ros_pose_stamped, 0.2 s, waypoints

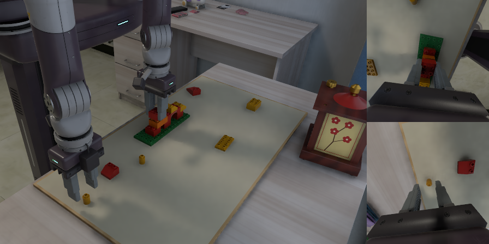R 347 -269 58, 0 0 -100, -1 100 0, 37. L 298 35 78, 0 0 -100, -100 -1 0, 31. Base. Camera 791 -567 583, -46 69 -57, 81 58 5
right_pose: {position: {x: 0.3474, y: -0.2695, z: 0.0579}, orientation: {x: 0.006, y: -1.000, z: 0.001, w: 0.001}}
right_gripper: {position: 0.0374}
left_pose: {position: {x: 0.2980, y: 0.0348, z: 0.0775}, orientation: {x: -0.712, y: 0.702, z: 0.002, w: 0.002}}
left_gripper: {position: 0.0311}
base: {forward: 0.0000, left: 0.0000, turn_left: 0.000}

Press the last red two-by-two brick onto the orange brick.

right_pose: {position: {x: 0.3471, y: -0.2693, z: 0.0573}, orientation: {x: 0.006, y: -1.000, z: 0.001, w: 0.002}}
left_pose: {position: {x: 0.2980, y: 0.0346, z: 0.0772}, orientation: {x: -0.712, y: 0.703, z: 0.001, w: 0.002}}
left_gripper: {position: 0.0210}
